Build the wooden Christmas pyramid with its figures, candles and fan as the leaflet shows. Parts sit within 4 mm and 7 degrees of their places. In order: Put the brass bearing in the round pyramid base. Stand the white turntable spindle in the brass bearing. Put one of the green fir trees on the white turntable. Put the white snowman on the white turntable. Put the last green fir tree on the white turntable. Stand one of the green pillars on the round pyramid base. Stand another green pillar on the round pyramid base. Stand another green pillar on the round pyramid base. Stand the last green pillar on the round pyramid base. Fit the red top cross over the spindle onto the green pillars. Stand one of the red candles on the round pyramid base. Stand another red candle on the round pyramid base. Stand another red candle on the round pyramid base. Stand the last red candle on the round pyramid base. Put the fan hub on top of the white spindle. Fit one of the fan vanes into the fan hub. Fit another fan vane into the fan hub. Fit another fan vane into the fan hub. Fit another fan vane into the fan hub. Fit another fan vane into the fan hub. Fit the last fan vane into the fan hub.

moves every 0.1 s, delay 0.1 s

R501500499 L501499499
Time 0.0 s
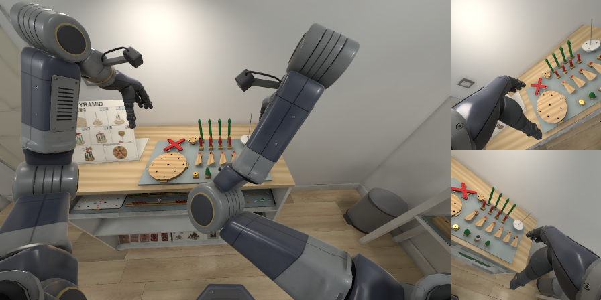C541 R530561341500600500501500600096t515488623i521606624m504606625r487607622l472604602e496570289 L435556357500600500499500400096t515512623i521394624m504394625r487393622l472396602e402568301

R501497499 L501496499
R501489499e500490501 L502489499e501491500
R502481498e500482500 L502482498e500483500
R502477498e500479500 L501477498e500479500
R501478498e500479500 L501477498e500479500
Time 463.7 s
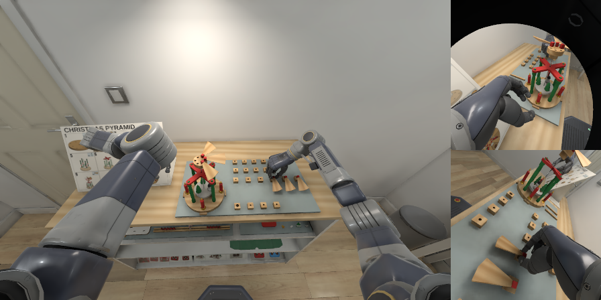C542 R557642362500600500400500497000t515535624i516557625m506544574r490540566l479539559e592600291 L436616346544579457430500429028t515475625i524431625m507432626r490460566l478461560e456556316

Rm500500497r500500497
Rm500500497r500500497l500500498
Rt501514495m500500497l500500498
Rm500500497r500500497l500501498
hold
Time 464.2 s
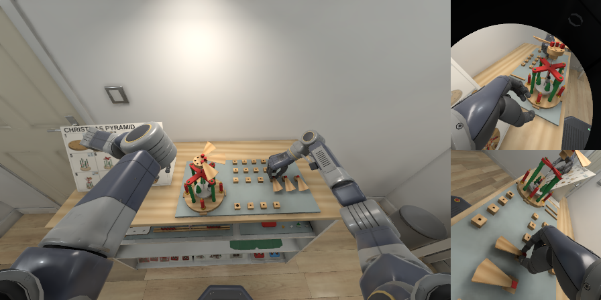C542 R557643362500600500400500497000t515536623i517556624m506544569r490540561l479539555e592600291 L436616346544579457430500429028t515475625i524431625m507432626r490460566l478461560e456556316

Rt502514495m500500497r500501497l500501498
R500499498
hold
Rm500501497r500501498l500501498
R500498498
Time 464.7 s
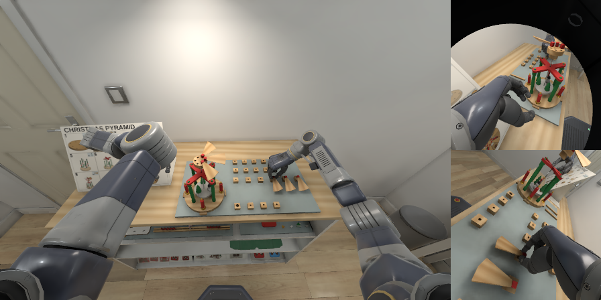C542 R557643362500600500400500497000t515537623i517556624m506544565r490541558l479541553e592600291 L436616346544579457430500429028t515475625i524431625m507432626r490460566l478461560e456556316

R500497498
R500496498r499502499
R500494498
R500492498
R500492498
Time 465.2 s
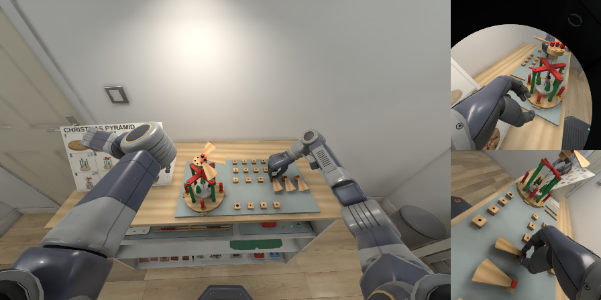C542 R557641361500600500400500497000t515536623i517556624m506545563r490543556l478542551e592600291 L436616346544579457430500429028t515475625i524431625m507432626r490460566l478461560e456556316

R500491499
R499490499
R499487499
R499484499
R499485499
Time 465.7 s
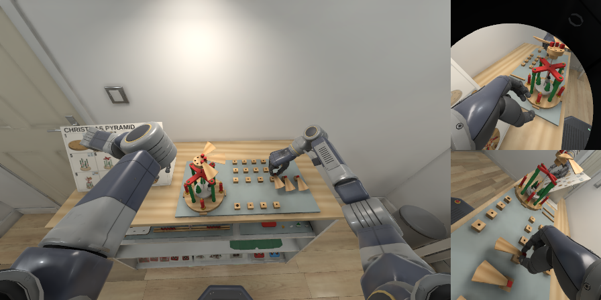C542 R557635361500600500400500497000t515536623i517556624m506545563r490543556l478542551e592598291 L436616346544579457430500429028t515475625i524431625m507432626r490460566l478461560e456556316

R500488499t503514496
R500492500
R500496500
hold
hold
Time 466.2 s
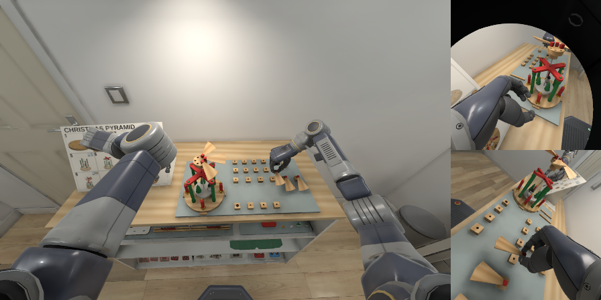C542 R557631362500600500400500496000t516536624i517556624m506545563r490543556l478542551e593596293 L436616346544579457430500429028t515475625i524431625m507432626r490460566l478461560e456556316

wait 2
R496491497500501499500
R491482496
R486472497501501500500
R481465497500502501500
R480461496e498484510
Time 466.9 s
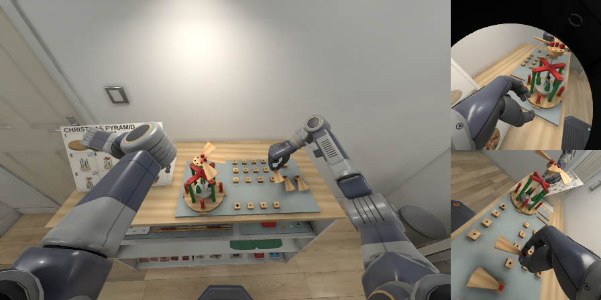C542 R552622361500600501400500498000t516536624i517556624m506545563r490543556l478542551e592594294 L436616346544579457430500429028t515475625i524431625m507432626r490460566l478461560e456556316

R480461497500502500500
R481462497
R482463496500501500500
R482463496500502501500
R481463495e494481511
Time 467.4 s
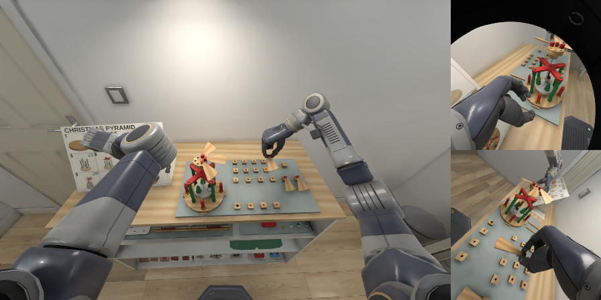C542 R543603360500600500400500501000t516536624i517556624m506545563r490543556l478542551e591587299 L436616346544579457430500429028t515475625i524431625m507432626r490460566l478461560e456557316

R480464494500502500500
R477467493500502500500
R472474492499504501500
R468480491499507501500
R465487490500508501500e491496506
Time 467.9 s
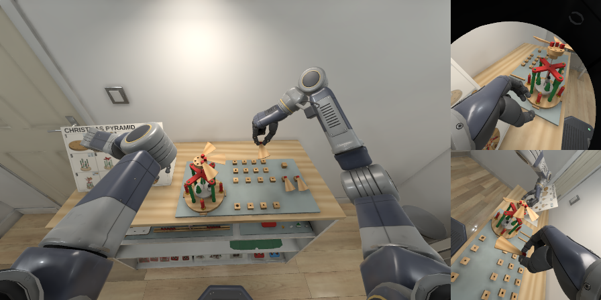C542 R528584357499600499400499508000t516536624i517556624m506545563r490543556l478542551e586578305 L436616346544579457430500429028t515475625i524431625m507432626r490460566l478461560e456557316

R463492488500509501500
R462494487500509501500
R461494487499509502500
R459494487499509502500
R459495488500509501500e483495507
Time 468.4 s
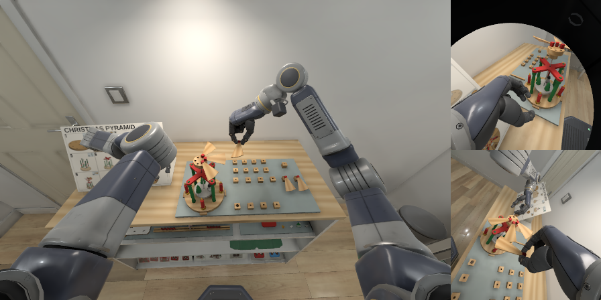C542 R509580351497600499403498523000t516536624i517556624m506545563r490543556l478542551e580577308 L436616346544579457430500429028t515475625i524431625m507432626r490460566l478461560e456556316

R460496487500510501500t503514495
R461497486500510502500
R465499487500508502500
R469501488500506501500
R474504488500504501500e487498504
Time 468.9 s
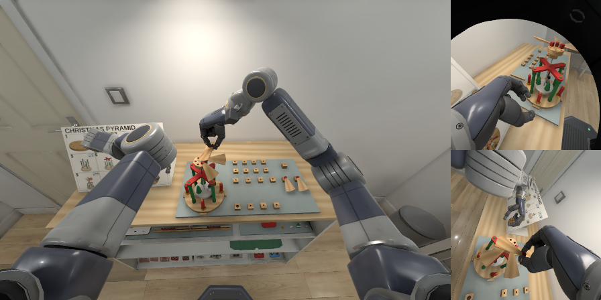C542 R487579345495600499408496540000t517536624i517556624m506545563r490543556l478542551e570576312 L437617346544579457430500429028t515475625i524431625m507432626r490460566l478461560e456557316

R480507489500503501500
R486508491500503500500
R490509492500502500500
R495510494
R499509497
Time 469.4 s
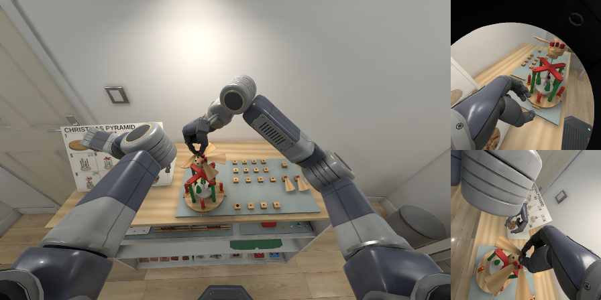C542 R476582340494600499411496545000t517536624i517556624m506545563r490543556l478542551e565576313 L437616346544579457430500429028t515475625i524431625m507432626r490460566l478461560e456556316

R500509499
R500510499
R500509499
R501505499
R501502499
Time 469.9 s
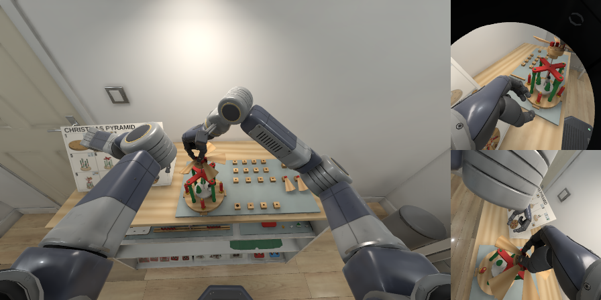C542 R475588340494600499411495545000t517536624i517556624m506545563r490543556l478542551e565580312 L437616346544579457430500429028t515475625i524431625m507432626r490460566l478461560e456557316

hold
hold
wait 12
R502500498
R502500498500499500500
R502499498500498500500
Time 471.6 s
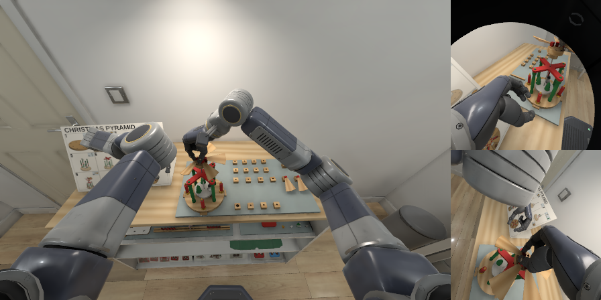C542 R476589339494600499411495545000t517536624i517556624m506545563r490543556l478542551e566580312 L437616346544579457430500429028t515475625i524431625m507432626r490460566l478461560e456557316

R501499497501498500500
R501500498501498500500
hold
hold
hold
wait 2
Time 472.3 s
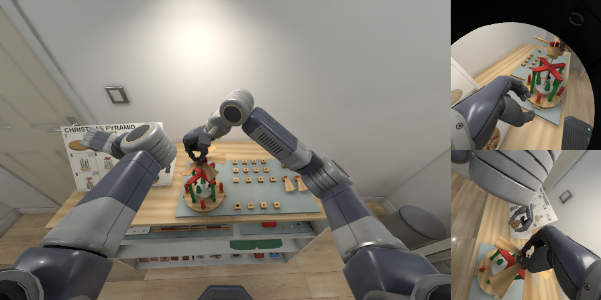C542 R476589339494600499410495542000t517536624i517556624m506545563r490543556l478542551e566580312 L437616346544579457430500429028t515475625i524431625m507432626r490460566l478461560e456557316

R501499498
hold
hold
R500500499
hold
hold
R501500499
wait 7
R500500499
hold
hold
hold
R500499498
hold
Rt501514495i501487495
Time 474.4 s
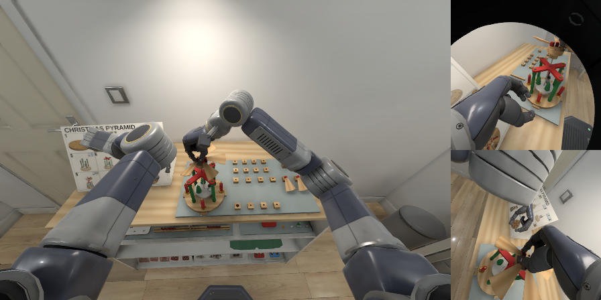C542 R476589339494600499410495542000t517536624i517556624m506545563r490543556l478542551e566581312 L437616346544579457430500429028t515475625i524431625m507432626r490460566l478461560e456557316

hold
R501500499
hold
hold
hold
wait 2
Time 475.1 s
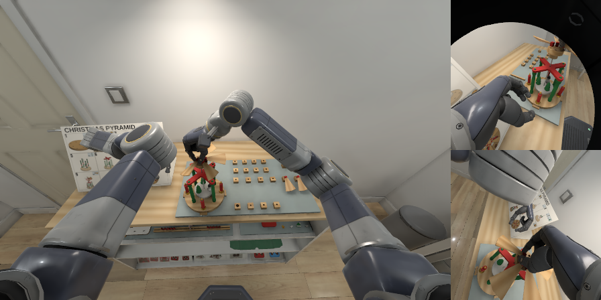C542 R476589339494600499410495542000t516537624i516556625m506545563r490543556l478542551e566581312 L437616346544579457430500429028t515475625i524431625m507432626r490460566l478461560e456557316

R501499498
hold
hold
R501499499
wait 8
R500500498
hold
hold
Rt500514495i502486495
hold
hold
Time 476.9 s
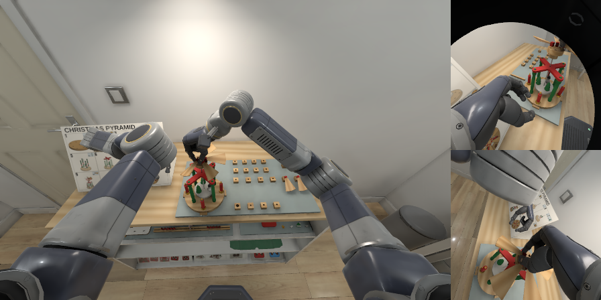C542 R476589339494600499410495542000t515537624i516557625m506545563r490543556l478542551e566581312 L437616346544579457430500429028t515475625i524431625m507432626r490460566l478461560e456557316

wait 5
R500500498
hold
hold
R501500499
hold
hold
hold
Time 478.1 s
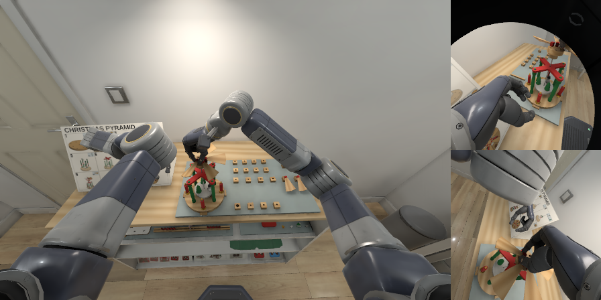C542 R476589339494600499410495542000t515537624i516557625m506545563r490543556l478542551e566581312 L437616346544579457430500429028t515475625i524431625m507432626r490460566l478461560e456557316

hold
hold
hold
Rt503513495i503485494
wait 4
R500500499
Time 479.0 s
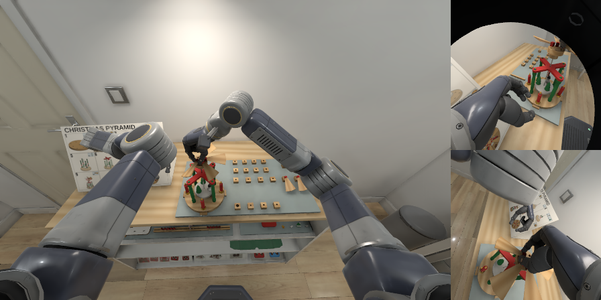C542 R476589339494600499410495542000t516537624i517556625m506545563r490543556l478542551e566581312 L437616346544579457430500429028t515475625i524431625m507432626r490460566l478461560e456557316

R500501499
hold
hold
R501501499
hold
R501501499500498500500
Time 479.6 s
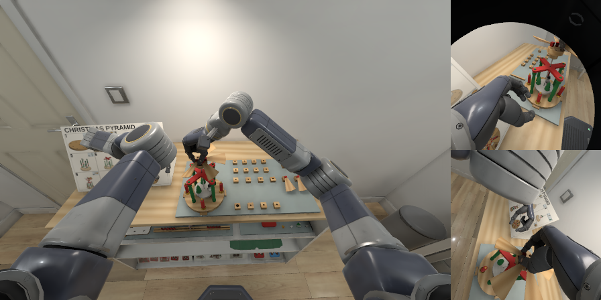C542 R475590339494600499410495542000t516537624i517556625m506545563r490543556l478542551e566581311 L437616346544579457430500429028t515475625i524431625m507432626r490460566l478461560e456557316

R501500499500495501500
R501499498500494501500
R501499498500494500500
R501499499500493500500
R502499499500491500500
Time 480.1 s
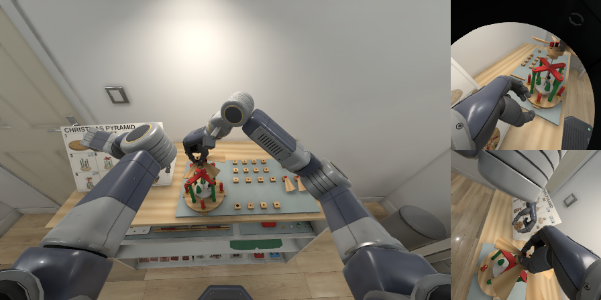C542 R476590339494600499406495535000t516537624i517556625m506545563r490543556l478542551e566582311 L437616346544579457430500429028t515475625i524431625m507432626r490460566l478461560e456557316

R502499498500491500500
R502499498500491500500e500497501
R502500499500490500500
R503500500500489500500
R502499499500489500500
